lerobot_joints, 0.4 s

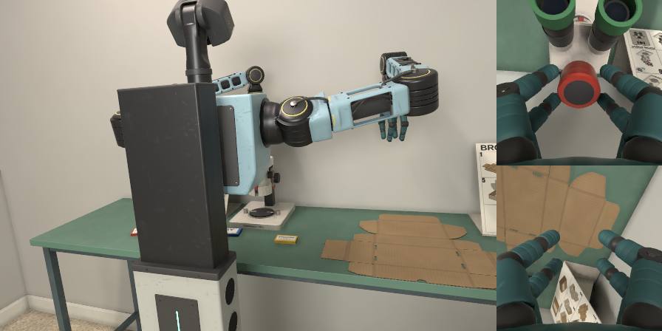R joints 132 77 -116 89 99 -105 -4, 440 -466 1099, 0 0 -100, 96 27 0, 40, tips 19 -28 131, 19 28 131, -19 28 131, -19 -28 131. L joints 102 9 -82 72 98 -103 -23, 497 -2 1102, 1 0 -100, -5 100 0, 42, tips 19 29 131, 19 -29 131, -19 -29 131, -19 29 131. Torso joints 701. Base. Camera -748 -400 1262, 92 33 -20, 32 -94 -7
{"right_j1.pos": 131.5, "right_j2.pos": 76.5, "right_j3.pos": -115.7, "right_j4.pos": 89.3, "right_j5.pos": 98.9, "right_j6.pos": -104.8, "right_j7.pos": -3.8, "right_grip.pos": 36, "right_thumb_x.pos": 18.7, "right_thumb_y.pos": -28.0, "right_thumb_z.pos": 131.4, "right_index_x.pos": 18.6, "right_index_y.pos": 27.9, "right_index_z.pos": 131.1, "right_middle_x.pos": -18.6, "right_middle_y.pos": 28.2, "right_middle_z.pos": 131.2, "right_ring_x.pos": -18.6, "right_ring_y.pos": -28.3, "right_ring_z.pos": 131.1, "left_j1.pos": 102.2, "left_j2.pos": 9.2, "left_j3.pos": -82.1, "left_j4.pos": 71.5, "left_j5.pos": 97.8, "left_j6.pos": -102.9, "left_j7.pos": -23.3, "left_grip.pos": 38, "left_thumb_x.pos": 18.9, "left_thumb_y.pos": 29.3, "left_thumb_z.pos": 131.2, "left_index_x.pos": 18.6, "left_index_y.pos": -29.2, "left_index_z.pos": 130.7, "left_middle_x.pos": -18.6, "left_middle_y.pos": -29.1, "left_middle_z.pos": 130.6, "left_ring_x.pos": -18.6, "left_ring_y.pos": 29.1, "left_ring_z.pos": 131.0, "t1.pos": 700.6, "forward.pos": 0.0, "left.pos": 0.0, "turn_left.pos": 0.0}

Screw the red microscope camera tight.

{"right_j1.pos": 131.5, "right_j2.pos": 76.5, "right_j3.pos": -115.7, "right_j4.pos": 89.3, "right_j5.pos": 98.9, "right_j6.pos": -104.7, "right_j7.pos": -3.8, "right_grip.pos": 36, "right_thumb_x.pos": 18.8, "right_thumb_y.pos": -28.1, "right_thumb_z.pos": 131.4, "right_index_x.pos": 18.6, "right_index_y.pos": 27.7, "right_index_z.pos": 130.8, "right_middle_x.pos": -18.6, "right_middle_y.pos": 28.0, "right_middle_z.pos": 131.6, "right_ring_x.pos": -18.6, "right_ring_y.pos": -28.1, "right_ring_z.pos": 131.1, "left_j1.pos": 103.5, "left_j2.pos": 9.5, "left_j3.pos": -84.0, "left_j4.pos": 71.7, "left_j5.pos": 99.4, "left_j6.pos": -101.4, "left_j7.pos": 33.1, "left_grip.pos": 38, "left_thumb_x.pos": 18.9, "left_thumb_y.pos": 29.5, "left_thumb_z.pos": 131.2, "left_index_x.pos": 18.6, "left_index_y.pos": -29.9, "left_index_z.pos": 130.8, "left_middle_x.pos": -18.6, "left_middle_y.pos": -29.8, "left_middle_z.pos": 130.6, "left_ring_x.pos": -18.6, "left_ring_y.pos": 29.1, "left_ring_z.pos": 131.0, "t1.pos": 700.9, "forward.pos": -0.1, "left.pos": 0.0, "turn_left.pos": 0.0}
